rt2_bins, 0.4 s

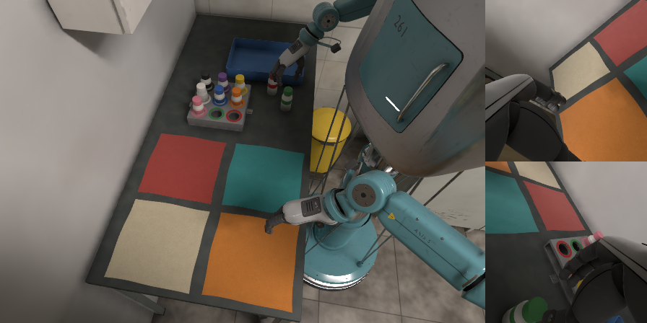R 188 -353 150, 0 -1 -100, 99 16 0, 45, tips 15 17 124, 21 77 125, 4 77 126. L 334 170 203, 1 0 -100, -98 19 0, 96, tips 15 12 123, 21 -106 124, 4 -106 125. Base. Camera 506 400 885, -11 -53 -84, -98 21 0

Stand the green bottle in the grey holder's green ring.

0 122 128 108 128 128 128 136 128 128 128 128 128 128 128 128 128 128 128 128 128 128 128 0 128 128 128 128 128 128 128 128 128 128 128 128
